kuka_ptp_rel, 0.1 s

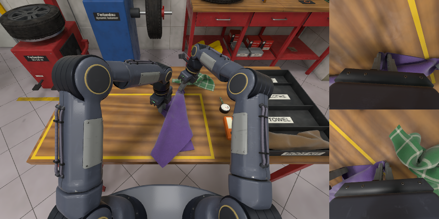R joints -4 63 7 45 -9 73 -35, 655 -93 26, 0 30 -95, 71 -67 -22, 6. L joints -25 51 -2 80 -20 59 90, 520 14 15, 0 0 -100, 81 -58 1, 17. Torso joints 430. Base. Head 0 52. Camera 48 0 616, 61 0 -79, 0 -100 0

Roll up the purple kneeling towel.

R: GRIP(6.4)
L: PTP_REL {A1 0.00, A2 0.07, A3 0.00, A4 -0.12, A5 0.01, A6 0.06, A7 -0.01}
L: GRIP(14.8)
